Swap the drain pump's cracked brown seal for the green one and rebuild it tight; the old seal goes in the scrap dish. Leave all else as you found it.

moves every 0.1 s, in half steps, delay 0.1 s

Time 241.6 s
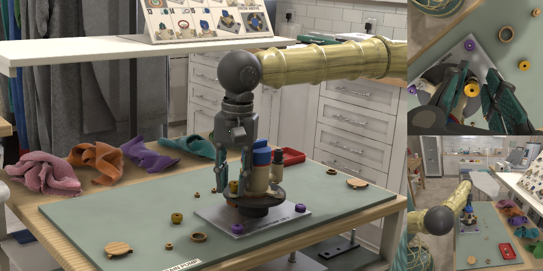C517 R521605511500600500401500515031e635546550

R498500499500510500500
R488500502500570500500e491480490
R485500505500602500500e490472487
R486500507500610500500e491470486
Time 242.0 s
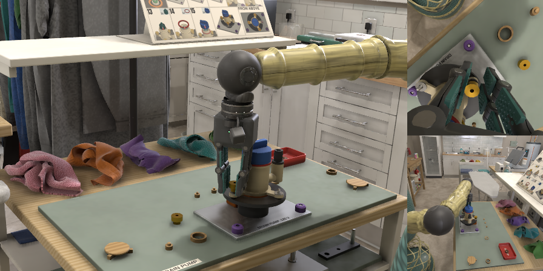C517 R519606511500600500413500549023e634543548

R489498511500610500500e493470484
R491498512500608500500e498468482
R494498515500608500504e501466481
R496498516500608500500e503466482
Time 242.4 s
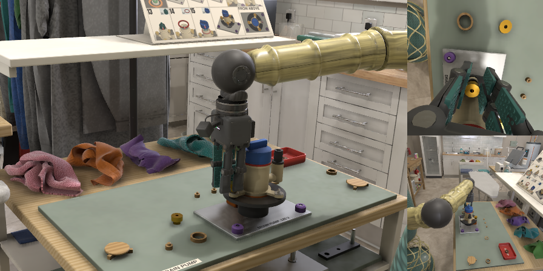C517 R517606514500600500476500597022e633537545

R499498513500588500500e504472484
R502498507500556500515e502482490
R501498498501494498509
R500500489502430501500e496520511
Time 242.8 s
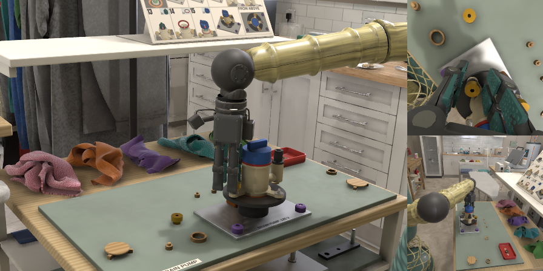C517 R517605516500600500514500599033e633533543

R501502486500398500500e497534518
R504500484500392500500e499536519
R506498485500390500500e502534518
R510498485500390500500e504532517
